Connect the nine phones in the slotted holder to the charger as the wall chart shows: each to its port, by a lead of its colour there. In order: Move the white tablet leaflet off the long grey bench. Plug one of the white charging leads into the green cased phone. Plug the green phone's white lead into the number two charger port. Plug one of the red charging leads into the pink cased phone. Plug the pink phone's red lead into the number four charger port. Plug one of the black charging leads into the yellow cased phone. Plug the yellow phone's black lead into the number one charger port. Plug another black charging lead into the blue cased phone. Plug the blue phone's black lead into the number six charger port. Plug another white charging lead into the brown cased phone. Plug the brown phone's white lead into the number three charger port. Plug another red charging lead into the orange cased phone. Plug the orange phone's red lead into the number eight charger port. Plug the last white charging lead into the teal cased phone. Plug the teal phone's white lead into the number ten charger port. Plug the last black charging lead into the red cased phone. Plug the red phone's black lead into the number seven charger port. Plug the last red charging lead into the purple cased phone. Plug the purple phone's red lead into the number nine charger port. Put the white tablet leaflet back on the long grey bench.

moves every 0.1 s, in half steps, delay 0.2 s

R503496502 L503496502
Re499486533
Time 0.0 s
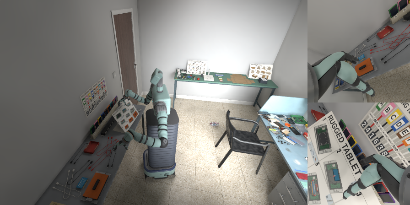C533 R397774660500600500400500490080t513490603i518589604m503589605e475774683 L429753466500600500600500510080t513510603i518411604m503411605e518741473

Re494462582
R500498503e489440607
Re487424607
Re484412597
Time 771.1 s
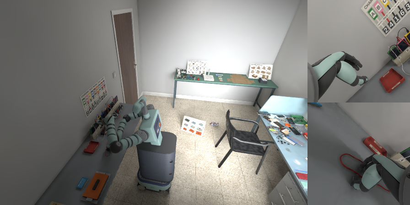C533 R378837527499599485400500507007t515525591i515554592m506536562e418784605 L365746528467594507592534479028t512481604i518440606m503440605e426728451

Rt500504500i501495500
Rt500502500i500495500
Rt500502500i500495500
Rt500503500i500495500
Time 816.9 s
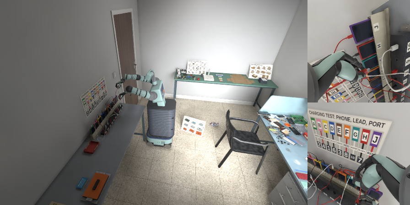C533 R374743717486581443402495517000t515532591i516543592m506537556e437738799 L374790726467549419593500463003t512470605i520456605m503453606e421730689

Lt500502500i501498500m500497500
Lt501505500i501492501m500495500
Lt501510500i499487501m500490500
Lt500507499i497488500
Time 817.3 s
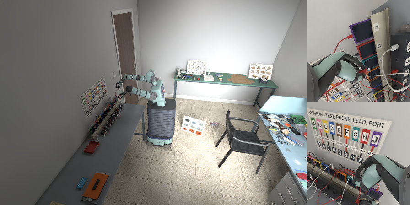C533 R374743717486581443402495517000t515532591i516543592m506537556e437738799 L374790726467549419593500463009t512473605i523454605m504449606e421730689

Li496493500
Lt500501500i496497500
Lm500500499
hold
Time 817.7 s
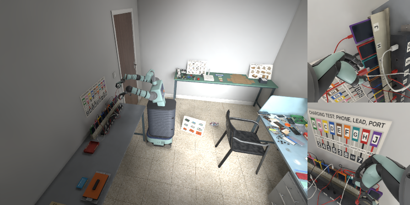C533 R374743717486581443402495517000t515532591i516543592m506537556e437738799 L374790726467549419593500463027t513481604i521442605m504441606e421730689

hold
L503496502
L506492515499492502500
L506486528499482502500
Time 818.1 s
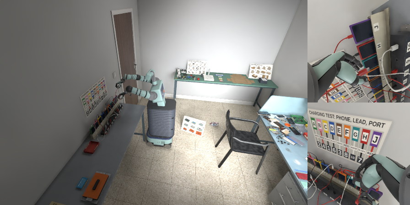C533 R374743717486581443402495517000t515532591i516543592m506537556e437738799 L374790726467549419593500463028t512481605i518441605m504441605e421730689

L507478533500478500500
L506470531500480500500
L506454518500488500500
L505440507
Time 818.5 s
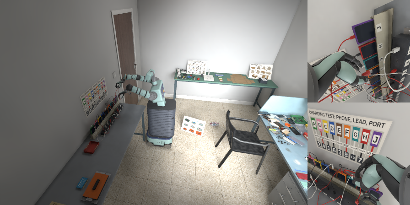C533 R374743718486581443402495517000t515532591i516543592m506537556e437738799 L376787731478548415597500475028t513481605i518441605m504441605e422727700

L504446501
L503458500e503492492
L502476501e498502493
L502492501
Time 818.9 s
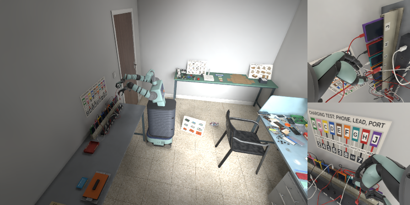C533 R374743717486581443402495517000t515532591i516543592m506537556e437738799 L376776733481549415598500478028t513481605i518441605m504441605e425722700

hold
hold
hold
R504496501500496500500
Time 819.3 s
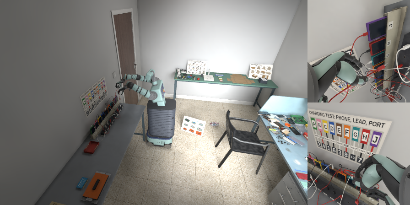C533 R374743718486581443402495517000t515532591i516543592m506537556e437738799 L376775733481549415598500478028t513481605i518441605m504441605e425722699

R506496502500490500500
R506496502500484500500
R506496502500480500500
R508496503500476500500
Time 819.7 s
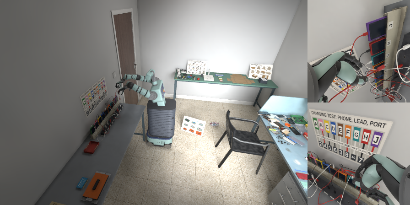C533 R375743718489581443401495512000t515532591i516543592m506537556e437739800 L376774733481549415598500478028t513481605i518441605m504441605e425722699

R508496503499474502500
R508498503499476502500
R508498503500478500500
R506498502500484500500
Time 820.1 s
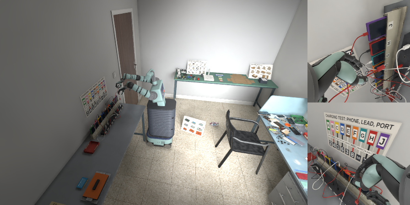C533 R376743718499581442400494493000t515532591i516543592m506537556e436742802 L376775733481549415598500478028t513481605i518441605m504441605e425722699

R506496499500490500500
R504496501500494500500
hold
hold
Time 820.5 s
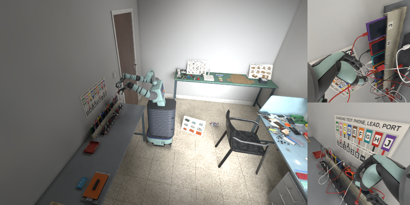C533 R377743718506581442402494483000t515532591i516543592m506537556e435743802 L376774733481549415598500478028t513481605i518441605m504441605e425722699

hold
hold
hold
hold
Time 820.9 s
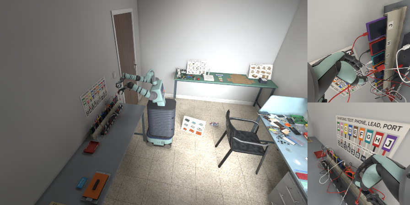C533 R377743718506581442402494482000t515532591i516543592m506537556e435743802 L376774733481549415598500478028t513481605i518441605m504441605e425722699

L501518496500494500500
L499538489500486500500
L495550483500482500500
L495554481500482500500
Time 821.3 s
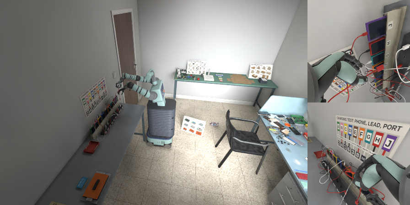C533 R377743718506581442402494482000t515532591i516543592m506537556e435743802 L376778732484549414598500482028t513481605i518441605m504441605e424724701

L496544476
L499530476
L501514483
L502502494
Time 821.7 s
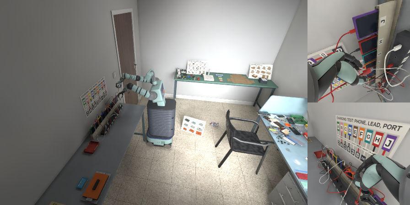C533 R377743718506581442402494482000t515532591i516543592m506537556e435743802 L374789727493548413600500491028t513481605i518441605m504441605e422728702

hold
hold
hold
L500496500t500496500i499503500m500502500
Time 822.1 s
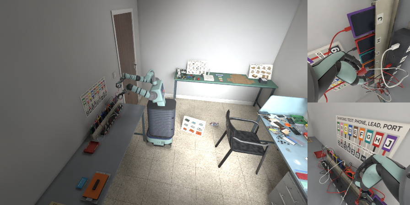C533 R377743718506581442402494482000t515532591i516543592m506537556e435743802 L374790726492549413600500491028t513481605i518441605m504441605e421729701

L498496499t500495499m500501500
Lt501488497i499507498m500503499
Lt500496500i500504500m500504500
Li500503501
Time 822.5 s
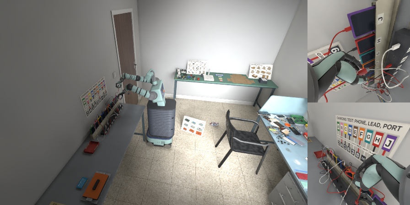C533 R377743718506581442402494482000t515532591i516543592m506537556e435743802 L374790726492549413600500491023t513478605i518443605m504442605e421729701

Lt500500501i501502501m500503501
Lt500497500i500505500m500504500
Lt500496500i500506500m500504500
Lt500496500i500506500m500505500
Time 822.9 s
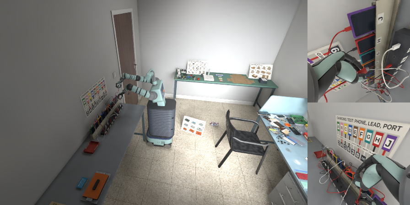C533 R377743718506581442402494482000t515532591i516543592m506537556e435743802 L374790726492549413600500491014t513474604i518448606m504446605e421729701

Lt500496500i500506500m500504500
Lt500501500i500503499m500505500
Li500501499m500505500
Lm500505500
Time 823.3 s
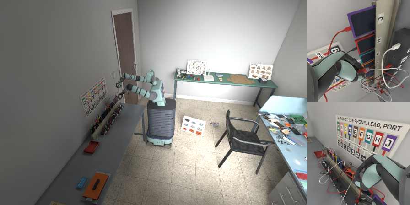C533 R377743718506581442402494482000t515532591i516543592m506537556e435743802 L374790726492549413600500491006t513471605i518453606m504451605e421729701

Lt500494499i500504499m500501500
Lt501484495i499510497m500502498
Lt502477491i499515494m500505497
Lt503475489i498516492m500507495
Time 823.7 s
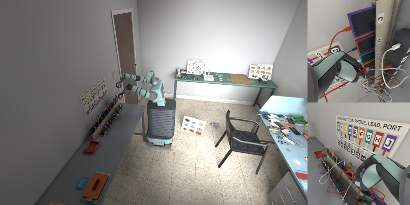C533 R377743718506581442402494482000t515532591i516543592m506537556e435743802 L374790726492549413600500491005t513472605i518454606m504454606e421729701

R500498500500504500500 L501496496500502500500i497516492m500509495
R496502499500514500500 L496496486497506500500i494514493
R488508498500526500500 L489498476494514501500
R481514498500536500500 L483500464494524501500e489524437
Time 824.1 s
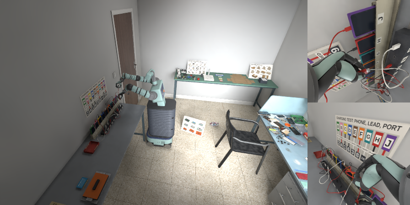C533 R376743718504581442401495485000t515532591i516543592m506537556e435743802 L373790725491548413600500490002t511470604i519457605m503454605e421729699

R481528498500538500500 L483514461496526499500
R484548498500532500500 L485534465496520499500
R490564500500520500500e494524501 L491554480496512499500
R495576503500508500500 L497570495
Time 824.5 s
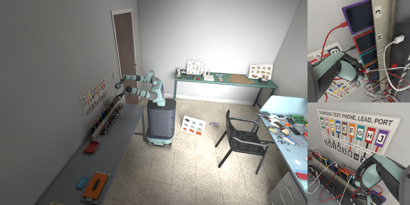C533 R371749718490581443401495510000t515532591i516543592m506537556e436744800 L369793718477545414597499474002t511470604i520457605m503454605e419735687

R501580506 L500578500t506475489i496515492
R503580502 L502580501
R504570501 L504570501t504475489i497515493m501509496
R504552501 L504552501
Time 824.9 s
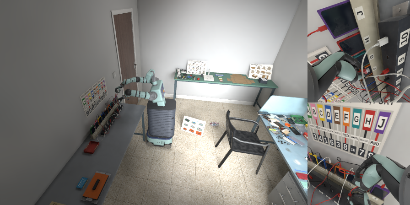C533 R370767718486581443402495517000t515532591i516543592m506537556e434753803 L367809716475544414596498471002t512470604i519456605m503454605e416746689

R504530501 L504532501
R504512501 Li500517492
hold
L502496501
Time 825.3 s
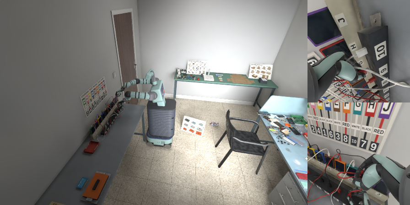C533 R370777718486581443401495516000t515532591i516543592m506537556e433758804 L367820716475544414596498471002t512470604i516455606m503455605e414751691

hold
hold
hold
L502498501500500503500t505469484i497521489m501511494
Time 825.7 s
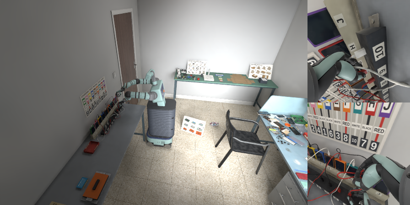C533 R370777718486581443401495516000t515532591i516543592m506537556e433758804 L367820716474544414596498471002t512470604i519456606m503454605e414751691

L500502500501500506500t505467483i497522488
L500504500
L502504501i498523488
L503506500499500504500
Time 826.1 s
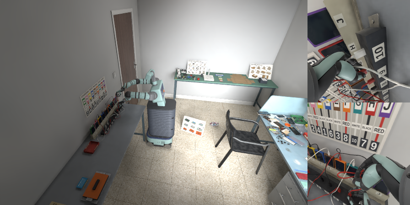C533 R370777718486581443401495516000t515532591i516543592m506537556e433758804 L367821716473544414596500471002t511470604i518456605m501455605e414752691

L503506500501500508500
hold
R502498501
hold
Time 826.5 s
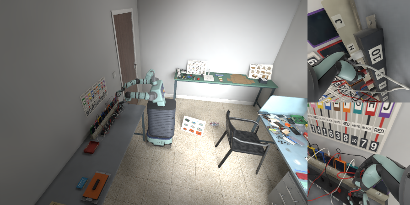C533 R370777718486581443401495516000t515532591i516543592m506537556e433758804 L367822716472543414595504471002t510470604i517456606m501455605e414754692

hold
L502494497499500494500
L504490498499500492500
L503494500t507466482i498524487m504512494
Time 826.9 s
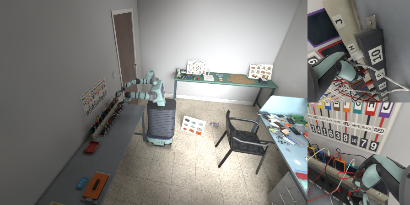C533 R370777718486581443401495516000t515532591i516543592m506537556e433758804 L367822716472543414595504471002t510470604i517456606m501455605e414753691

L502500501
L504504501499500504500
L506506499502500507500
L504506498502500504500
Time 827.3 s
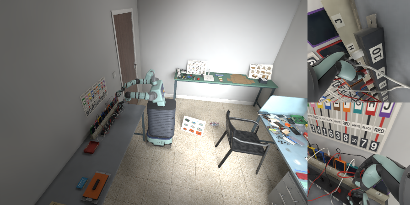C533 R370777718486581443401495516000t515532591i516543592m506537556e433758804 L367822716473543414596501470001t510469604i518457606m508454606e414753691

L504504498
hold
hold
hold
